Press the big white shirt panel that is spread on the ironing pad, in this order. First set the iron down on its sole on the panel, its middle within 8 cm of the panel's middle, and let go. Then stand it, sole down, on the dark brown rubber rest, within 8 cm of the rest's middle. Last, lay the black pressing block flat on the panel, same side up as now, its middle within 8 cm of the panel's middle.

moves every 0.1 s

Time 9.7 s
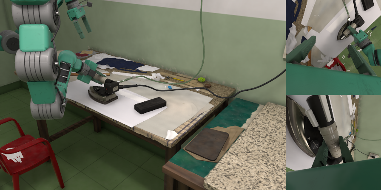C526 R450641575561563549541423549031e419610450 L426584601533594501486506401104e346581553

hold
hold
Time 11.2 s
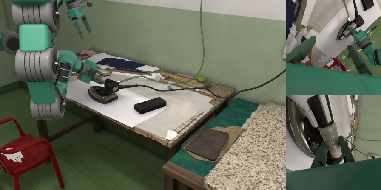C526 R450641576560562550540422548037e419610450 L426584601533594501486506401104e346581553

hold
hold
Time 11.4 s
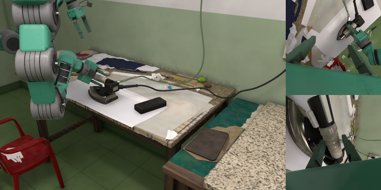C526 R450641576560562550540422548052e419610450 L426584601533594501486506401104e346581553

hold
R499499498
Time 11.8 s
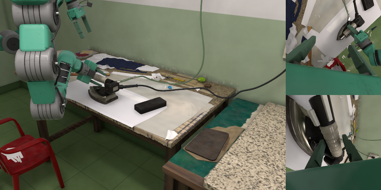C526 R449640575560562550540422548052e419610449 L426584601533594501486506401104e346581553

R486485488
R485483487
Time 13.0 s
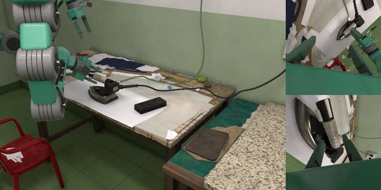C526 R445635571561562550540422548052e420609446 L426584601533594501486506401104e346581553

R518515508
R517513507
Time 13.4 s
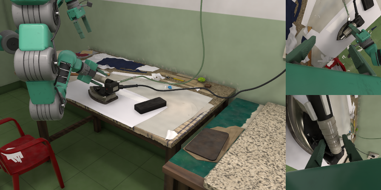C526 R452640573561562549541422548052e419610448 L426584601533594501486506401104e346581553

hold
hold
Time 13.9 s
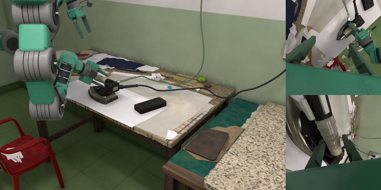C526 R453641574561562549541422547052e419610448 L426584601533594501486506401104e346581553

hold
hold
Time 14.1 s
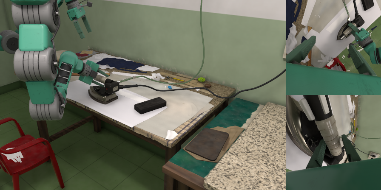C526 R453641574561562549541422547045e418610448 L426584601533594501486506401104e346581553

R500500500500500500460
R500500500500500500463
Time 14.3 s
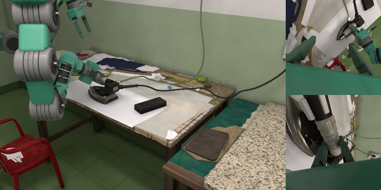C526 R453641574561562549541422547031e418610448 L426584601533594501486506401104e346581553

hold
hold
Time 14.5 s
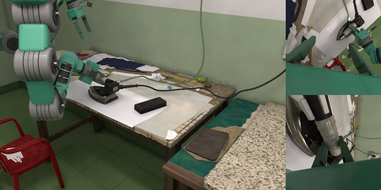C526 R453641574561562549541422547031e418610448 L426584601533594501486506401104e346581553

hold
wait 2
R499491500
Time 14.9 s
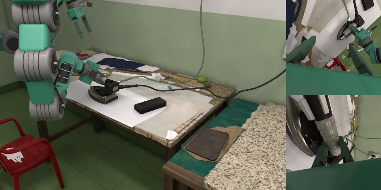C526 R453641574561562549541422547031e418610448 L426584601533594501486506401104e346581553

R500481499
R506466496500501500500
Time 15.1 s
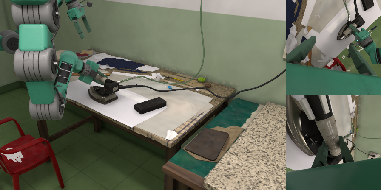C526 R453641573561563548542423548031e419610448 L426584601533594501486506401104e346581553

R516450495502503499500
R532452488503508498500
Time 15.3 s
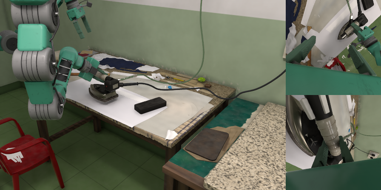C526 R455635571561564546543424549031e418609449 L426584601533594501486506401104e346581553

R545460479503512498500
R554475470503514498500
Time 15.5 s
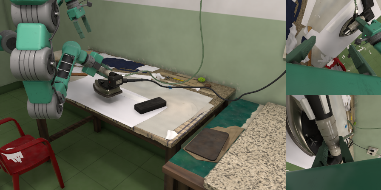C526 R462628568565563542546423545031e417609449 L426584601533594501486506401104e346581553

R558484467502515498500
R560489467502516498500
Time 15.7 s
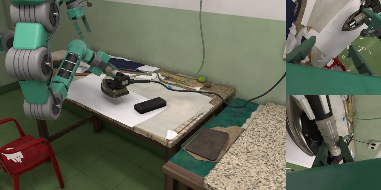C526 R473627561569563536550423540031e415608447 L426584601533594501486506401104e346581553

R559490468501516498500
R559489468502516498500
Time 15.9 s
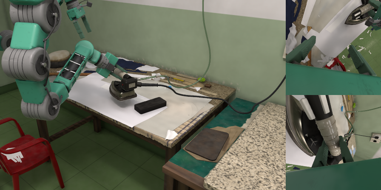C526 R484627555572563529554423535031e414608448 L426584601533594501486506401104e346581553

R559489466502516498500
R559490465501516498500
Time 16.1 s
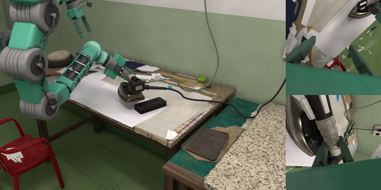C526 R494627548574563522557423529031e412608449 L426584601533594501486506401104e346581553

R558489465501517498500
R558489465501517498500
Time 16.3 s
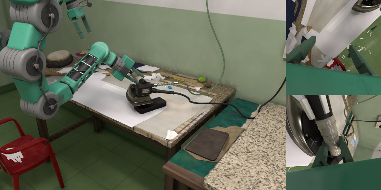C526 R505628541576563514560423523031e412609452 L426584601533594501486506401104e346581553

R558489464501517498500
R558490463500516498500
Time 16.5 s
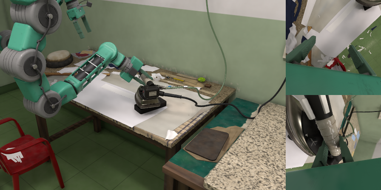C526 R515628534577564506562423516031e413609456 L426584601533594501486506401104e346581553

R557490462500516497500
R556490462501516497500
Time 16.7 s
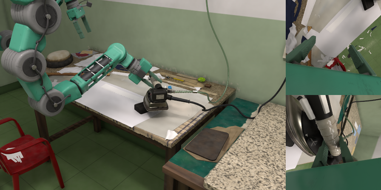C526 R526628527577563497563423510031e416610460 L426584601533594501486506401104e346581553

R555490461501516497500
R556491460501516498500
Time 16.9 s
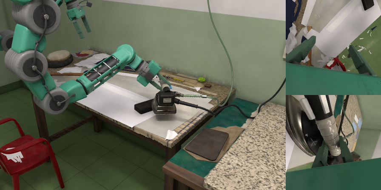C526 R535629520577563490564423503031e419610464 L426584601533594501486506401104e346581553

R555490460500516498500
R554490461500516498500
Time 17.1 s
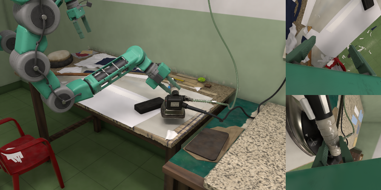C526 R545630512575563481564423497031e424609467 L426584601533594501486506401104e346581553

R554490460500516498500
R554491459500516498500
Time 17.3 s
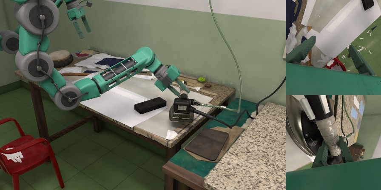C526 R554630504573563474563423490031e431608471 L426584601533594501486506401104e346581553

R554490459500516497500
R553492460500516497500
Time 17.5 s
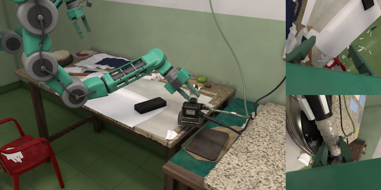C526 R564631496569564466562423484031e438607473 L426584601533594501486506401104e346581553

R550495464500515497500
R539506472500512497500
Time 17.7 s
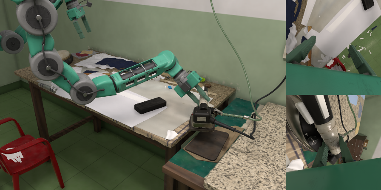C526 R573633489566563460560423478030e446604475 L426584601533594501486506401104e346581553

R527517481500508498500
R513526491500504498500
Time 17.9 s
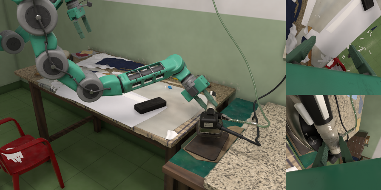C526 R578638484564563456558423474030e451603476 L426584601533594501486506401104e346581553

R507528498
R505523502
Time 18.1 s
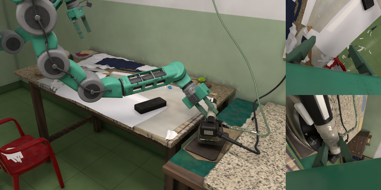C526 R578646483563563455558423474030e451603476 L425584601533594501486506401104e346581553

R506518502
R506510502
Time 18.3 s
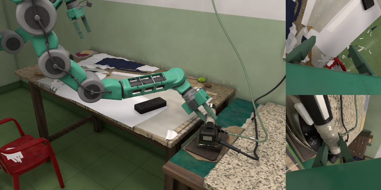C526 R579651483563563455558423474031e452604476 L425584601533594501486506401104e346581553

R504507501
R500506500
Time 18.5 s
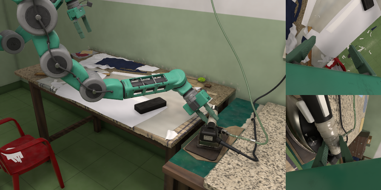C526 R581652484564562455558422475031e452603477 L426584601533594501486506401104e346581553

hold
hold
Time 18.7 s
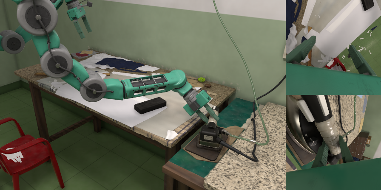C526 R581652484565561455557422476031e453603477 L426584601533594501486506401104e346581553

hold
hold
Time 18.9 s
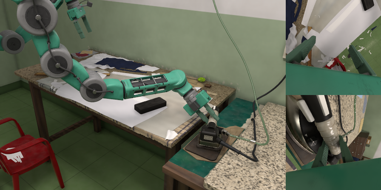C526 R581652484565562455557422476031e453603477 L426584601533594501486506401104e346581553

hold
hold
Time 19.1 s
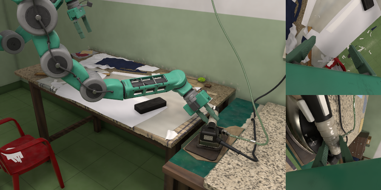C526 R581652484565562455557422476031e453603477 L426584601533594501486506401104e346581553

hold
hold
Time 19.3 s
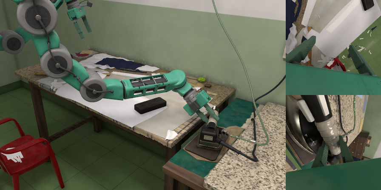C526 R581652484565562455557422476031e453603477 L426584601533594501486506401104e346581553

hold
hold
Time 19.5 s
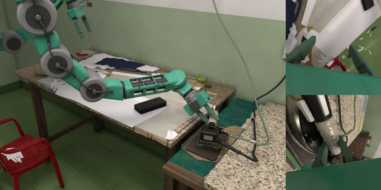C526 R581652484565562455557422476031e453603477 L426584601533594501486506401104e346581553

hold
hold
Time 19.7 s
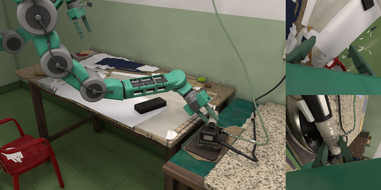C526 R581652484565562455557422476031e453603477 L426584601533594501486506401104e346581553

hold
hold
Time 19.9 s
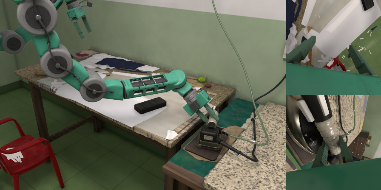C526 R581652484565562455557422476031e453603477 L426584601533594501486506401104e346581553

R497507498501502499521
hold
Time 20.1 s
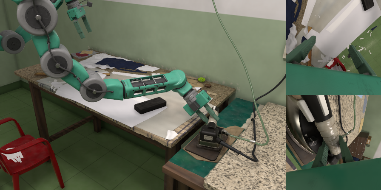C526 R581652484565561455557422476031e453603477 L426584601533594501486506401104e346581553

hold
R495506498502502500500
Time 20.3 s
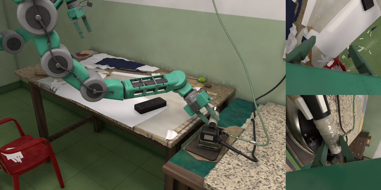C526 R581653484565561455557421475037e453603477 L426584601533594501486506401104e346581553

hold
hold
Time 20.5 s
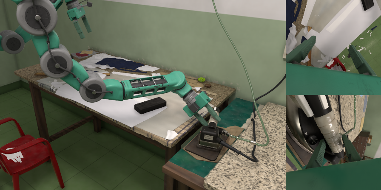C526 R580654483565562455556422474052e452604476 L426584601533594501486506401104e346581553

R498500501
R494496503
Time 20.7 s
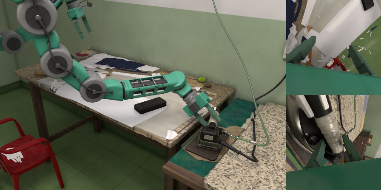C526 R580654484565562455556422474052e452604476 L426584601533594501486506401104e346581553

R489491507
R483484512
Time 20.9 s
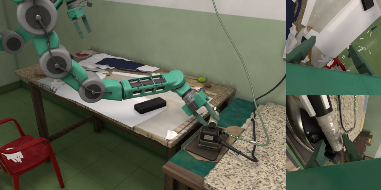C526 R578652485564562455557422474052e451604476 L426584601533594501486506401104e346581553

R479477515
R479473514
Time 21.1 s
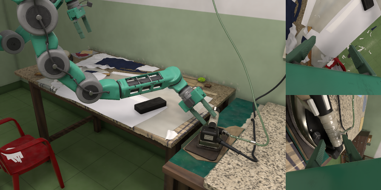C526 R575648487565562455556422474052e448605476 L426584601533594501486506401104e346581553

R483474512
R489480508
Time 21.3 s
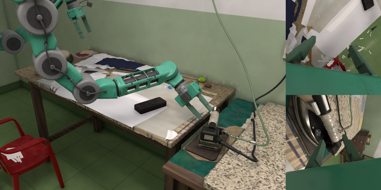C526 R571643490565562455556422474052e445605476 L426584601533594501486506401104e346581553

R494487505
R497493502
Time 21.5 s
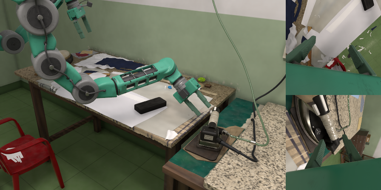C526 R570640491565562455556422474052e445605476 L426584601533594501486506401104e346581553

hold
R499499500
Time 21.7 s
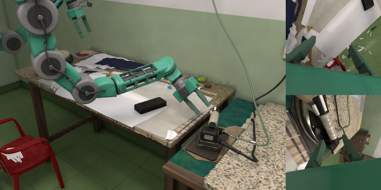C526 R569640491564562455557422474052e444605476 L426584601533594501486506401104e346581553

R500499500
hold
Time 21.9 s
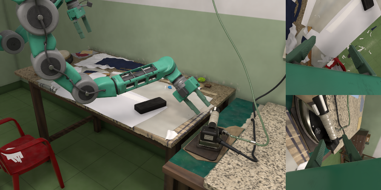C526 R569639491564562455557422474052e444605476 L426584601533594501486506401104e346581553

hold
R494501503503500500503
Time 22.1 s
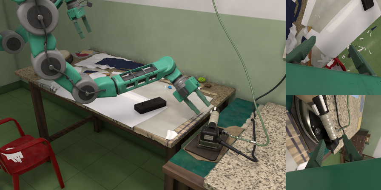C526 R569640491564562455557422474052e444605476 L426584601533594501486506401104e346581553

R487501508506501501506
R476501515511501501500
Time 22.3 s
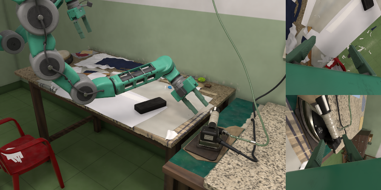C526 R566640493564564458557424470056e443606476 L426584601533594501486506401104e346581553

R469501520515501501511
R462502525519501501500
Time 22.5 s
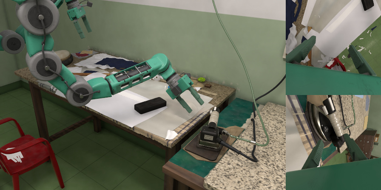C526 R560640497563569464557427461064e439607474 L426584601533594501486506401104e346581553

R459503526521501502506
R458503529521501502500
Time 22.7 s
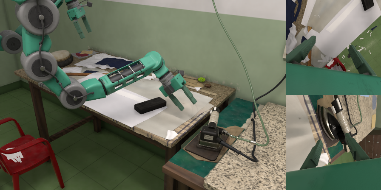C526 R552640502562574474557434452069e434608472 L426584601533594501486506401104e346581553

R459503529521501502506
R459503530522501502500
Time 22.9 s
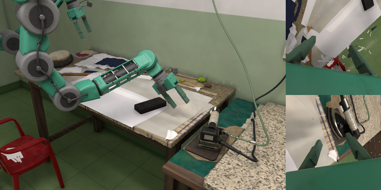C526 R544641508562577483558442443074e428609469 L426584601533594501486506401104e346581553

R460504530522502502506
R460505531522502502500
